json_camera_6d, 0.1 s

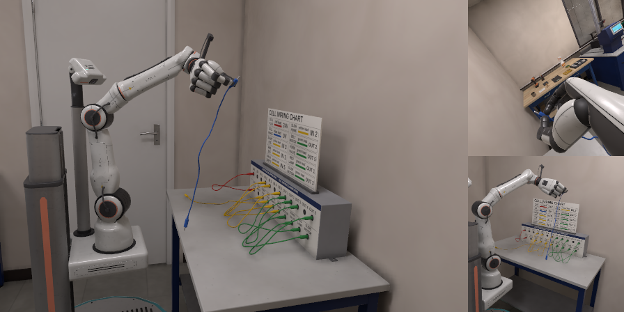R 1 -225 1076, 83 51 -24, -37 16 -92, 0, tips 26 53 155, 26 78 157, 9 64 89, -15 61 79, -32 60 72. Base. Camera 573, 4 -98 -20
{"arm": {"position": [0.001, -0.225, 1.076], "rotation": [0.426, -0.846, -0.320, -0.366, 0.163, -0.916], "gripper": 0.000, "thumb": [0.026, 0.053, 0.155], "index": [0.026, 0.078, 0.157], "middle": [0.009, 0.064, 0.089], "ring": [-0.015, 0.061, 0.079], "little": [-0.032, 0.060, 0.072]}, "base": [0.000, 0.000, 0.000]}

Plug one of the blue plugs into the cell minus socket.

{"arm": {"position": [-0.002, -0.234, 1.128], "rotation": [0.445, -0.849, -0.285, -0.275, 0.173, -0.946], "gripper": 0.000, "thumb": [0.030, 0.073, 0.144], "index": [0.030, 0.061, 0.147], "middle": [0.009, 0.064, 0.088], "ring": [-0.015, 0.061, 0.079], "little": [-0.031, 0.060, 0.072]}, "base": [0.000, 0.000, 0.000]}
